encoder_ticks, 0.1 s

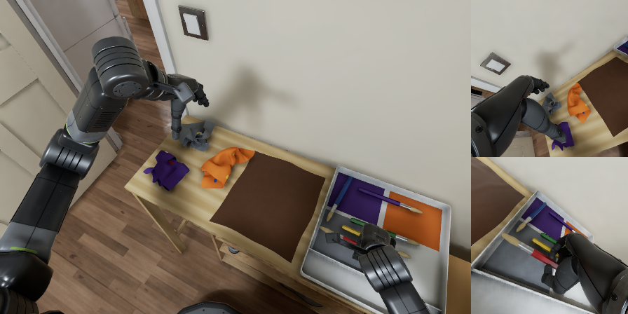R joints 52 58 -60 107 41 -67 53, 509 -288 881, 0 0 -100, 100 -7 0, 4, tips 18 33 107, 19 59 108, 7 45 64, -10 42 57, -21 41 52. L joints 83 33 -39 104 55 -115 45, 498 189 1184, 0 0 -100, -100 0 0, 96, tips 15 12 123, 21 -106 124, 4 -106 125, -13 -107 122, -28 -104 102. Torso joints 310. Base. Camera 182 -123 1613, 50 31 -81, 47 -88 -5
2640,2704,1367,3267,2509,1283,2653,4,18,33,107,19,59,108,7,45,64,-10,42,57,-21,41,52,2987,2425,1602,3230,2677,736,2564,96,15,12,123,21,-106,124,4,-106,125,-13,-107,122,-28,-104,102,310,0,0,2048

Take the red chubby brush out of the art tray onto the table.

2645,2706,1370,3271,2515,1276,2651,0,18,36,105,19,55,106,7,45,64,-10,43,57,-21,41,52,2987,2425,1602,3230,2677,736,2564,96,15,12,123,21,-106,124,4,-106,125,-13,-107,122,-28,-104,102,310,0,0,2048
